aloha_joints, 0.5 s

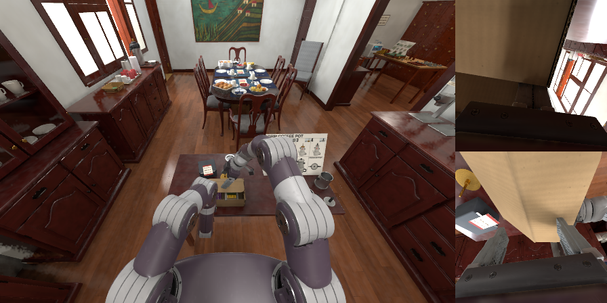R joints -12 41 20 79 -137 -43 69, 513 8 219, 0 47 -88, -100 0 0, 84. L joints -22 72 38 87 23 -99 8, 508 102 103, 99 2 -11, -2 100 -2, 6. Torso joints 761. Base. Camera 25 -2 891, 72 -1 -69, -2 -100 0
[-0.383, 1.249, 0.664, 1.526, 0.403, -1.731, 0.138, 0.07, -0.203, 0.710, 0.356, 1.372, -2.399, -0.746, 1.206, 0.90, 0.761, 0.000, 0.000, 0.000]

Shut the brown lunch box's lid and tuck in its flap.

[-0.384, 1.242, 0.663, 1.532, 0.404, -1.725, 0.138, 0.00, -0.208, 0.725, 0.504, 1.350, -2.132, -0.543, 0.868, 0.60, 0.761, 0.000, 0.000, 0.000]
